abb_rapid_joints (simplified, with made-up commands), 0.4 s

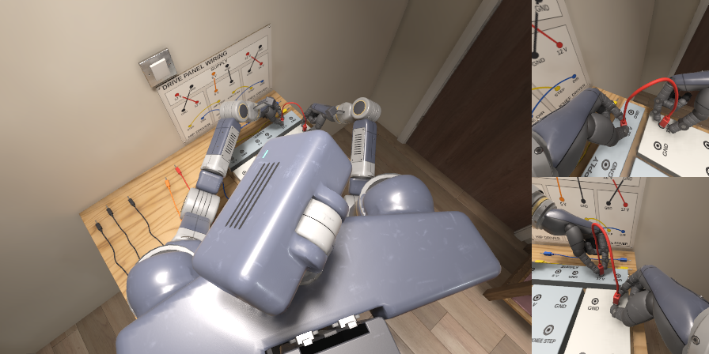R joints 31 27 -6 84 46 -86 -13, 539 -255 59, -2 53 -85, 100 9 3, 8, tips 16 30 124, 15 64 125, 7 43 70, -10 41 62, -21 39 56. L joints -15 54 -27 46 47 -55 14, 594 -180 71, -26 -51 -82, -90 43 2, 0, tips 15 -36 124, 17 -58 126, 7 -45 63, -10 -42 56, -22 -42 51. Torso joints 552. Base. Camera -44 61 957, 44 -12 -89, -32 -95 -3
T_ROB_R: MoveAbsJ [31.2,27.0,-5.9,84.3,45.9,-85.9,-12.5], v10, fine, tool0;
T_ROB_R: g_MoveTo 8.2;
T_ROB_R: Set_thumb [15.6,30.4,124.4];
T_ROB_R: Set_index [15.2,63.9,125.2];
T_ROB_R: Set_middle [6.5,43.5,69.6];
T_ROB_R: Set_ring [-10.0,40.6,62.2];
T_ROB_R: Set_little [-21.5,39.5,56.0];
T_ROB_L: MoveAbsJ [-15.1,54.2,-26.6,46.2,47.4,-55.3,13.9], v10, fine, tool0;
T_ROB_L: g_MoveTo 0.0;
T_ROB_L: Set_thumb [15.3,-36.3,124.2];
T_ROB_L: Set_index [16.7,-57.7,125.6];
T_ROB_L: Set_middle [6.8,-45.0,63.0];
T_ROB_L: Set_ring [-9.9,-42.2,55.9];
T_ROB_L: Set_little [-22.1,-41.8,51.2];
Set_torso [552.4];
Set_base [0.0,0.0,0.0];

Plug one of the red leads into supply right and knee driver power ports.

T_ROB_R: MoveAbsJ [31.0,28.7,-5.6,83.4,46.5,-87.9,-10.3], v30, fine, tool0;
T_ROB_R: g_MoveTo 1.7;
T_ROB_R: Set_thumb [14.5,35.4,124.5];
T_ROB_R: Set_index [15.2,59.7,125.1];
T_ROB_R: Set_middle [6.5,43.7,74.3];
T_ROB_R: Set_ring [-10.0,40.6,66.0];
T_ROB_R: Set_little [-21.6,39.5,59.2];
T_ROB_L: MoveAbsJ [-15.2,54.2,-26.6,46.1,47.4,-55.3,13.9], v10, fine, tool0;
T_ROB_L: g_MoveTo 0.1;
T_ROB_L: Set_thumb [17.3,-53.0,118.3];
T_ROB_L: Set_index [18.9,-40.5,118.7];
T_ROB_L: Set_middle [6.8,-45.0,62.9];
T_ROB_L: Set_ring [-10.0,-42.4,55.5];
T_ROB_L: Set_little [-21.5,-41.1,51.4];
Set_base [0.0,-0.1,0.0];
